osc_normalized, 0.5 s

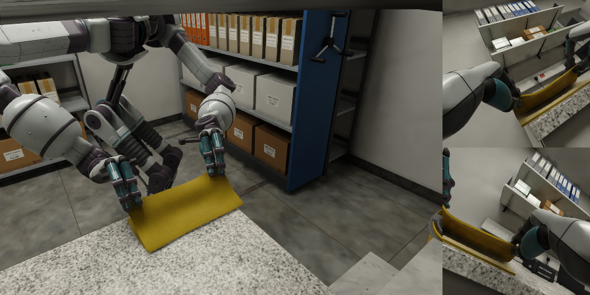R 369 -812 922, 64 -64 -42, 30 -29 91, 0, tips 22 46 154, 31 64 155, 4 66 156. L 530 -660 921, 30 -83 -47, -17 44 -88, 0, tips 22 -46 155, 32 -63 155, 6 -66 156. Camera 670 -1273 1339, -17 86 -48, 98 18 -3

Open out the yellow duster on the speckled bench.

[-0.005, 0.014, -0.041, -0.011, -0.004, 0.005, 1.00, 0.000, 0.000, 0.000, 0.000, 0.000, 0.000, 0.000, 0.000, 0.000, -0.009, 0.014, -0.035, 0.000, 0.000, 0.000, 1.00, 0.000, 0.000, 0.000, 0.000, 0.000, 0.000, 0.000, 0.000, 0.000]
